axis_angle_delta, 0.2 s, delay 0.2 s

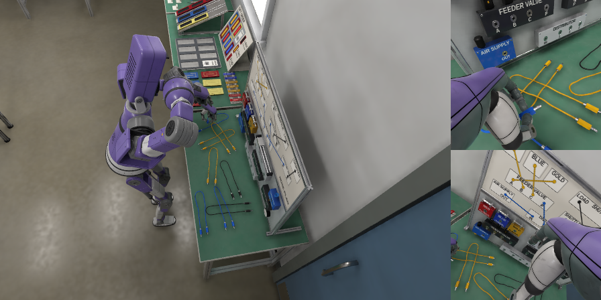R 291 6 504, 0 0 -100, 100 0 0, 72, tips 15 -12 123, 15 106 124, 6 44 74, -10 40 66. L 378 201 81, -21 -36 -91, -96 26 12, 1, tips 19 -34 107, 19 -55 108, 7 -45 63, -10 -43 55. Base. Camera 153 -886 1576, 17 50 -85, 98 -19 8

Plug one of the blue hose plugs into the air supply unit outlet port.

right position: 0.0 0.0 0.0; gripper: 7.2; thumb: 0.0 0.0 0.0; index: 0.0 0.0 0.0; middle: 0.0 0.0 0.0; ring: 0.0 0.0 0.0
left position: 1.8 -1.0 0.4; rotation: 0.16 0.11 0.98 16.2; gripper: 0.0; thumb: 0.2 -1.2 -0.6; index: 0.2 1.1 -0.7; middle: 0.0 0.0 0.1; ring: 0.0 0.0 0.0
base: 0.0 0.0 0.0
